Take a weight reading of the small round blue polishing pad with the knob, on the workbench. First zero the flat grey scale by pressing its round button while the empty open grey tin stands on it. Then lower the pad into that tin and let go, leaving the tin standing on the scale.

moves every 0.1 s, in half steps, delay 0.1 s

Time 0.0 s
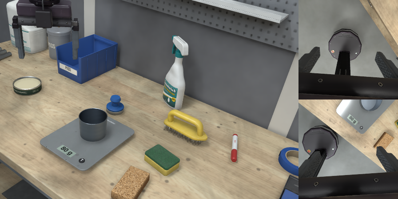C532 R445582424500600500599500517110e451512349 L332574427500600500599500517110e280507370

R498498496 L498500496
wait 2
R509524496500500500469e497498501
R521550496500500500460e506506501
R531572495500500500460e525524505 L499498497
R539588497500500500460e535538511
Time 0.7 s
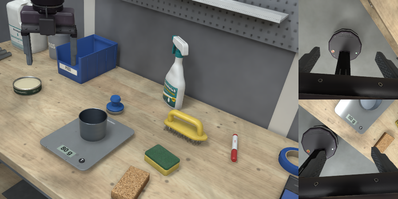C532 R448590424500600500599500517074e453514349 L331574427500600500599500517110e280507370

R540600498501500498460e536542514
R537602496501500498460e535544516
R532602493501500498461e532544517
R529602490e527544521
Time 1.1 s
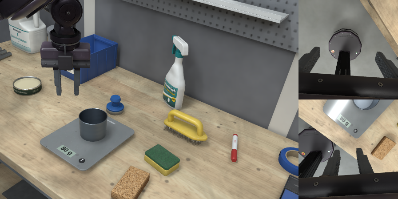C532 R457613424500600499599500517017e461523352 L332574427500600500599500517110e280507370

R524600491e524544521
R519600495e524548526
R517600499e524552530
R514598499e521556531
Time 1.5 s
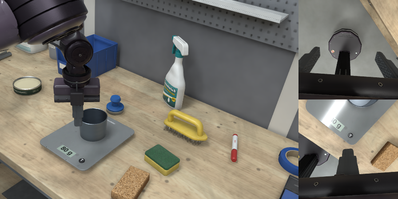C532 R462635423500600499598500517000e466533357 L332574427500600500599500517110e280507370

R505580499e516550524
R498554496e511538516
R495524497
hold
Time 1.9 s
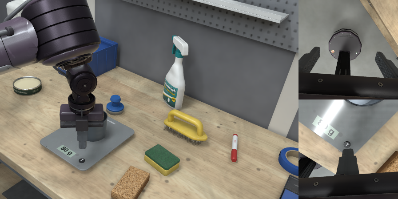C532 R463651423500600499599500517000e469541360 L332574427500600500599500517110e280507370

hold
R499496497
hold
hold
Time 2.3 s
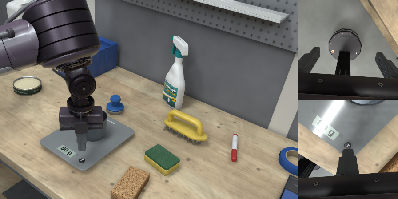C532 R463652423500600500599500517000e469541360 L332574427500600500599500517110e280507370

R498496496
R499494495
hold
hold
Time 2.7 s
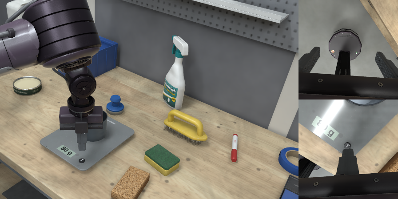C532 R463651423500600500599500517000e468541360 L332574427500600500599500517110e280507370

hold
R499518495
R498536492
R498542492
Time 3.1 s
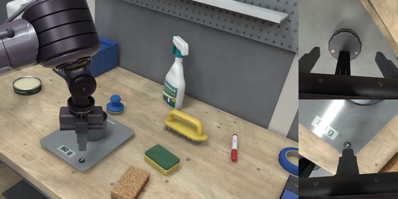C532 R463654423500600500598500517000e469543361 L332574427500600500599500517110e280507370

R499538495
R496528495
R496516495
R497508498
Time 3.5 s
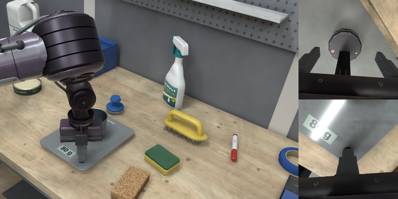C532 R463662422500600500599500517000e470549362 L332574427500600500599500517110e280507370

R498506499
hold
hold
hold
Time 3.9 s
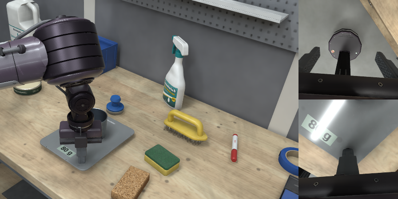C532 R463663422501600500599499517000e471550362 L332574426500600500599500517110e280507370

R498470499504504500500
R499436497507510500500
R499406497507514500500
R499392495508516498514
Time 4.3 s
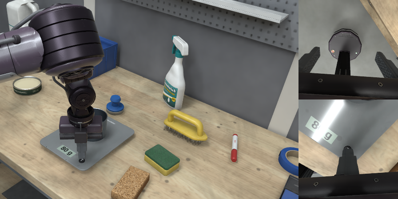C532 R463654423501600503599499512000e468539358 L332574427500600500599500517110e280507370

R502386497508516498507
R503390499508516498516e475444460
R500390504510516499500e474452461
R497390510509516501523e477462465
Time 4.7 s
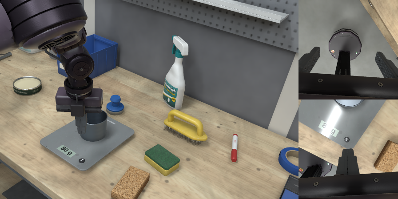C532 R464629423503599510600497500010e463525347 L332574426500600500599500517110e280507370

R503400527507516500500e483474490
R511414548508516498522e487484518
R517444573508516498500e494494550
R522470592508516498513e497504575
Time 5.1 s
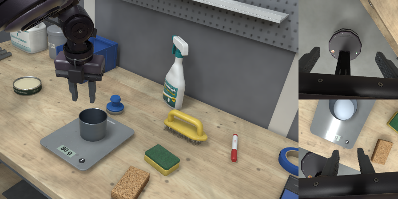C532 R465609431505599516599497487042e459521349 L332574426500600500599500517110e281507370

R524490605510518499500e495510587
R525498608510518499509e485512591
R526496606511516497500e477510593
R525488603511516497500e468510593
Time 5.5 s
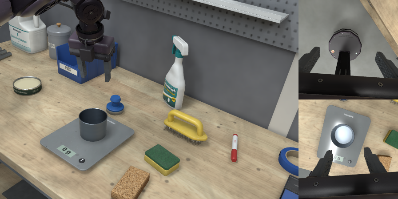C532 R471607455508597521596497474064e456523368 L332574427500600500599500517110e280507370

R521488601511516497500e461514593
R520492603511516497500
R522498604511516497500
R521504598511514497500
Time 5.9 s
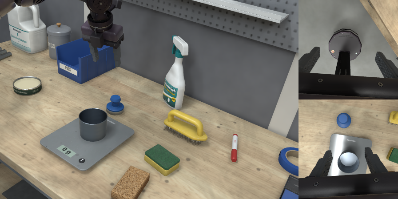C532 R475606478512596526592499462064e446527388 L332574427500600500599500517110e280507370

R515506576508510498500
R510506550507508497500
R504502521505504499500
R499496502
